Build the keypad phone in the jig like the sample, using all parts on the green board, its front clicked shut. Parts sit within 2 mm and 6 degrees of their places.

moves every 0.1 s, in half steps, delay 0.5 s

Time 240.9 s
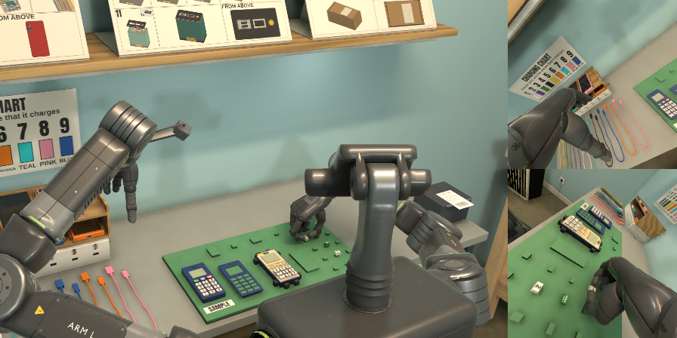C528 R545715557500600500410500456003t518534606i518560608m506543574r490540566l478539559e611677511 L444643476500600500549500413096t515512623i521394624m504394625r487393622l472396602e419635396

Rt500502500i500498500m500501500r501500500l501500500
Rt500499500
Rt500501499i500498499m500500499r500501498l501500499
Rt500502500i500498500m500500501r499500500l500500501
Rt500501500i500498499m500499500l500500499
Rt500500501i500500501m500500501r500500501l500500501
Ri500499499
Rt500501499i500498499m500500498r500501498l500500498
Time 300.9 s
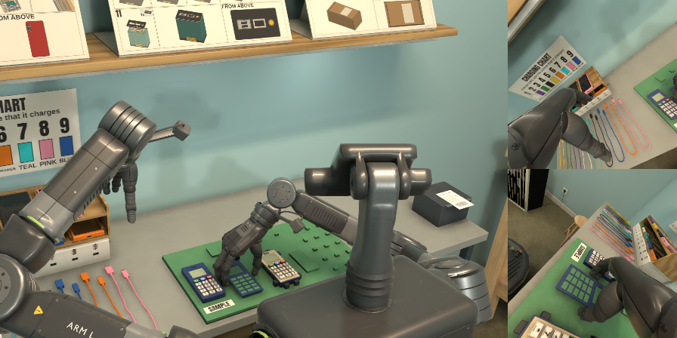C528 R502713513499600499413498450063t515507624i523587626m506585625r490540567l479539560e593689508 L444643475500600500549500413096t515512623i521394624m504394625r487393622l472396602e419634396

Rm500496499l500500497
Rt500507499i500497500m500495499r500500497
Rr500500497l501500497
Rr500500497
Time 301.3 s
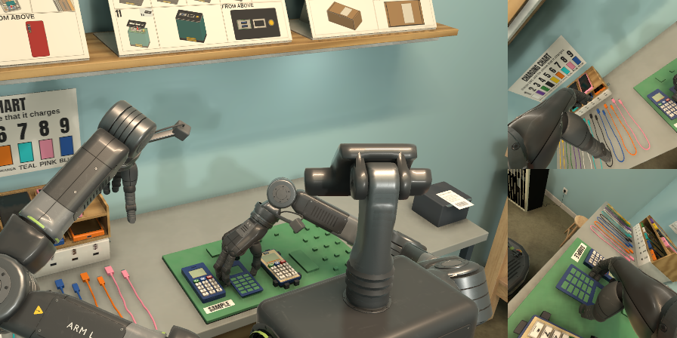C528 R502713513499600499413498450056t515511624i523582626m506582625r490540567l479539560e593689508 L444643475500600500549500413096t515512623i521394624m504394625r487393622l472396602e419634396

R502492500r500500497l500501498
R502484500t500505500i500499500r500501498l500501498
R508470503m500496500
R523458509t500504500m500497500r499502499
R543458520r499501500
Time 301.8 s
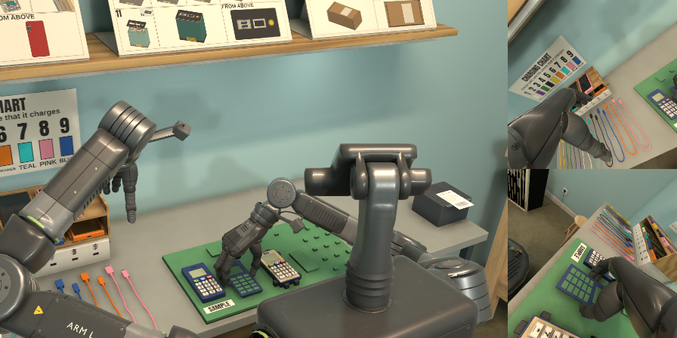C528 R502713513499600499413498450054t516512624i523582625m506581625r490540562l479539556e593689508 L444643475500600500549500413096t515512623i521394624m504394625r487393622l472396602e419634396

R563476529l500500501
R574492536r500500501e559488502
R578500537
R567502531
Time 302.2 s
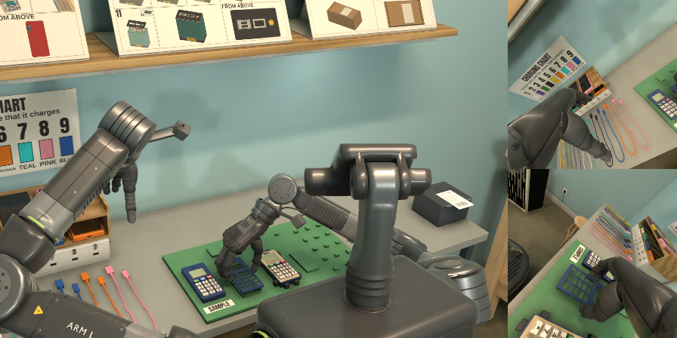C528 R503709514499600499413498450055t516512624i523582625m506581625r491541560l479540554e593687509 L444644475500600500549500413096t515512623i521394624m504394625r487393622l472396602e419634396

R552510523
R530512514
R513510504
R502506500
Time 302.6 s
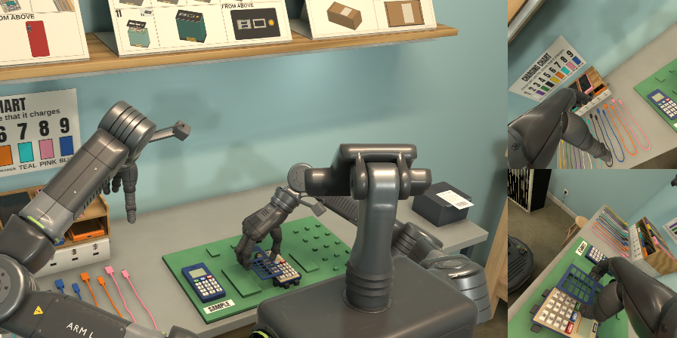C528 R516705520499600499413498450055t516512624i523582625m506581626r490541560l479540554e601685509 L444644475500600500549500413096t515512623i521394624m504394625r487393622l472396602e419634396

hold
hold
hold
hold
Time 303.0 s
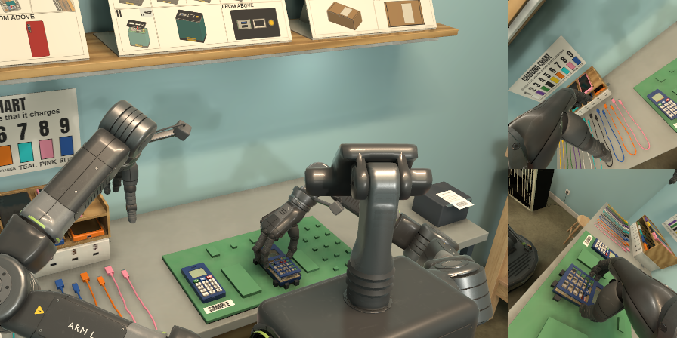C528 R525707524498600499413498450055t516512624i523582625m506581626r490541561l479540555e610684508 L444643476500600500549500413096t515512623i521394624m504394625r487393622l472396602e419635396

hold
R502498500504498501500
R502500500507498503500
R502502498505498503500
R502502498
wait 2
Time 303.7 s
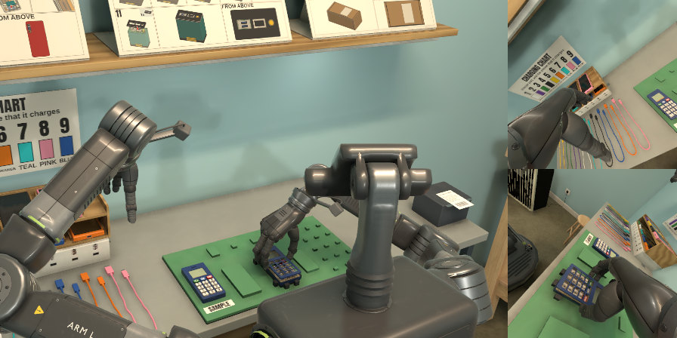C528 R525708524499600499413498450055t516512624i523582625m506581626r490541561l479540555e610685508 L444643476500600500549500413096t515512623i521394624m504394625r487393622l472396602e419634396

hold
hold
hold
R500500498
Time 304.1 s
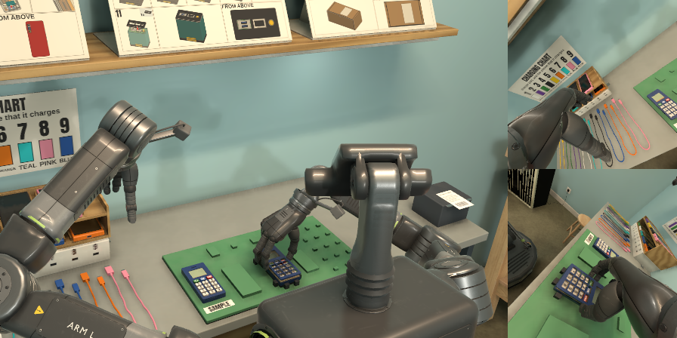C528 R525709524497600502414498449055t516512624i523582625m506581626r490541561l479540555e611685508 L444643476500600500549500413096t515512623i521394624m504394625r487393622l472396602e419635396

R500502498
R502504498
R502504498
hold
R500502498
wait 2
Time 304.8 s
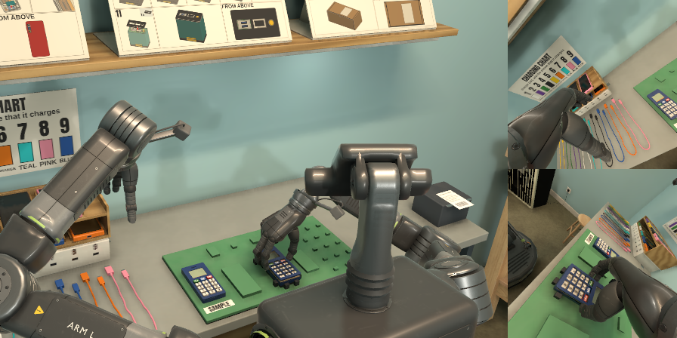C528 R525709524497600502414498449055t516512624i523582625m506581626r490541561l479540555e611685508 L444643476500600500549500413096t515512623i521394624m504394625r487393622l472396602e419635396

hold
hold
hold
Rt500502500i500499500m500498500
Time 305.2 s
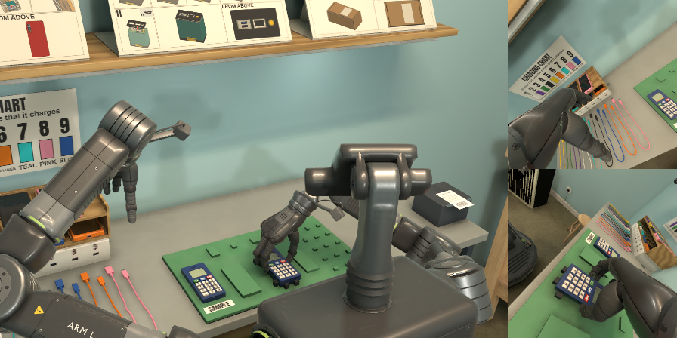C528 R525710524497600502414498449055t515512624i523582625m506581626r490541561l479540555e611686507 L444643476500600500549500413096t515512623i521394624m504394625r487393622l472396602e419635396

Rt500501500i500500501m500499500
Rt500499500i500501500m500501500
Rt500498500i500502500m500502500
Rt500498500i500503499m500503500
Rt500497500i500504500m500503500
Rt500496500m500505500r500500502l500500502
Ri500502500l500499503
Rm500502500r500500503
Rl501499503
R502496500r500500502
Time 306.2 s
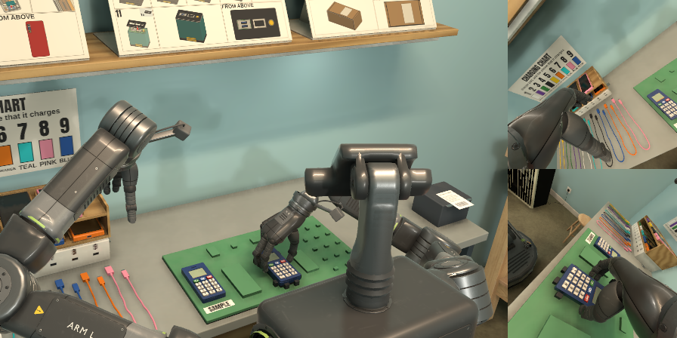C528 R525710524497600502414498449060t515509624i524585625m506584626r490541561l479540555e611686507 L444643476500600500549500413096t515512623i521394624m504394625r487393622l472396602e419635396

R502490500r500500502
R497482508500502498500l500500501
R487476522497502494500r500499501
R484480527497502494500r500499501
R490488516
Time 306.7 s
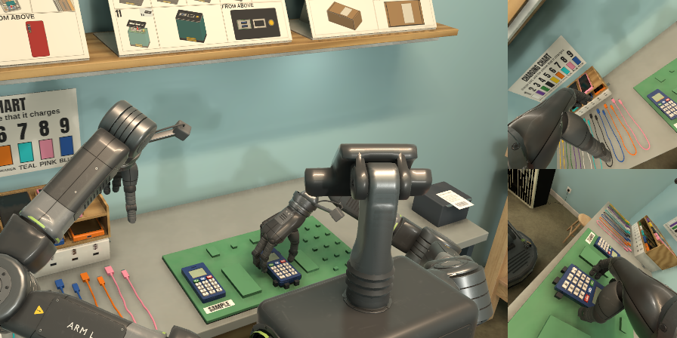C528 R525710524497600502414498449066t515506624i524587625m506588626r490541564l478539558e611686507 L444643476500600500549500413096t515512623i521394624m504394625r487393622l472396602e419635396

hold
hold
R502498498500500500500t500504500i500497500m500497499
Rt500509500i500491500m500492499
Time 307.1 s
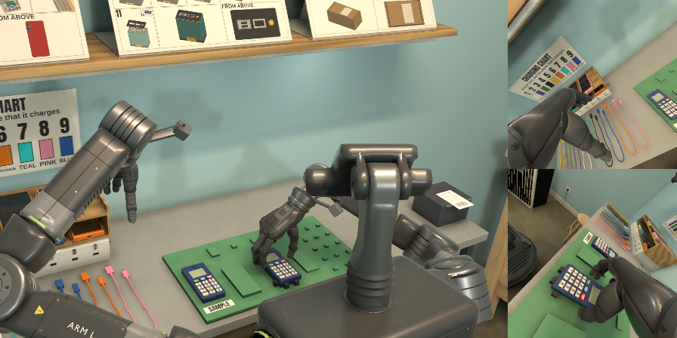C528 R524708527499600501414499450067t515506624i524587625m506588626r490541565l479539559e608684509 L444643475500600500549500413096t515512623i521394624m504394625r487393622l472396602e419634396

Rt500513500i500488500m500488500
R502498500t500512500i500488500m500488500
Rt500510500i500488500m500488500
Rt500509500i500495500m500495500
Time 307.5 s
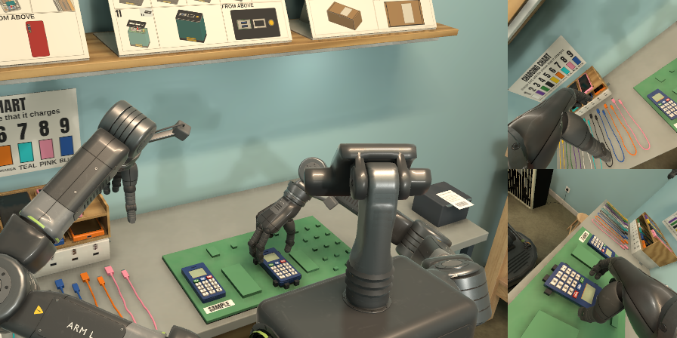C528 R522706529500600500413500450067t515506624i524587625m506588626r490540566l479539560e606683510 L444643476500600500549500413096t515512623i521394624m504394625r487393622l472396602e419635396

Rt500502500i500495500m500495500
Rt500503500m500497500
Rt500501500i500498500m500499500
Rt500509498i500496499m500496499r500500498l500500499
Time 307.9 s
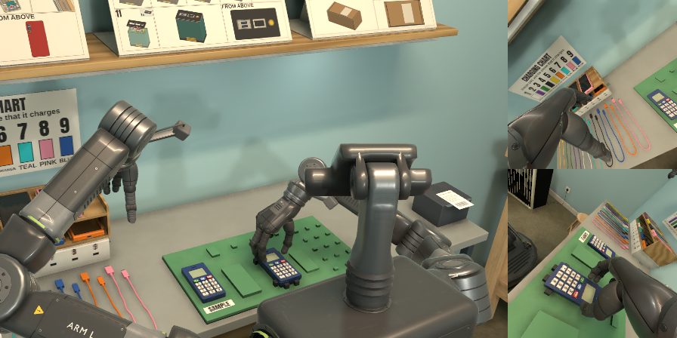C528 R522706529500600500413500450044t515517624i524576625m506576625r490540566l479539560e605683510 L444643476500600500549500413096t515512623i521394624m504394625r487393622l472396602e419634396

Rt500501500i500499500m500499500r500501500l501500500
Rt500506499i500497499m500496499r500500499l500500499
Rt500497501i500502501m500501501r500500501l500500501
R500502498
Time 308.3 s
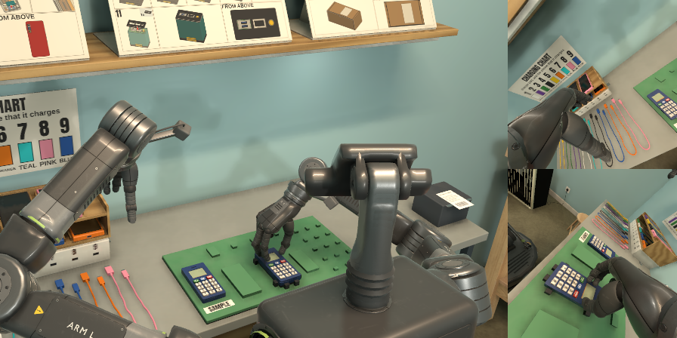C528 R522706529500600500413500450030t515524624i524568625m506569625r490540566l479539560e606683510 L444643476500600500549500413096t515512623i521394624m504394625r487393622l472396602e419634396

R500504498
R502506498
R502506498
R502508498
R502508498
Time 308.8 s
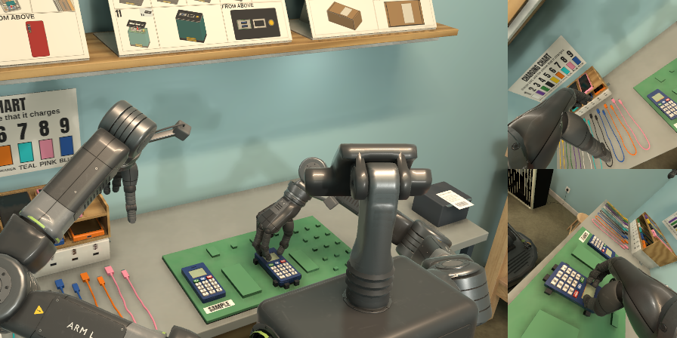C528 R523706529500600500413500450021t515529624i524565625m506566625r490540565l479539559e606683510 L444643476500600500549500413096t515512623i521394624m504394625r487393622l472396602e419634396

R502508500
R502510500
R502512500t499500500
hold
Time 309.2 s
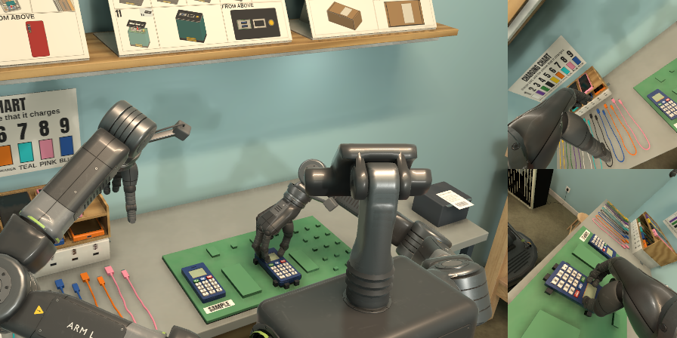C528 R522708529500600500413500450026t515526624i524568626m506567626r490540566l478539560e606684509 L444643476500600500549500413096t515512623i521394624m504394625r487393622l472396602e419634396

Rt499501500i500500499
hold
hold
hold
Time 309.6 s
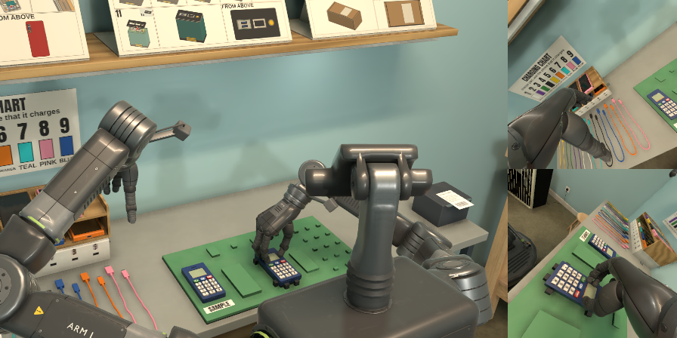C528 R522708529500600500413500450026t515526624i524567626m506567626r490540566l478539560e606684509 L444643475500600500549500413096t515512623i521394624m504394625r487393622l472396602e419635396

Ri500500501
R502508498t499498501i500502501m500503500
R502500498t499497501
R502490498i500503500
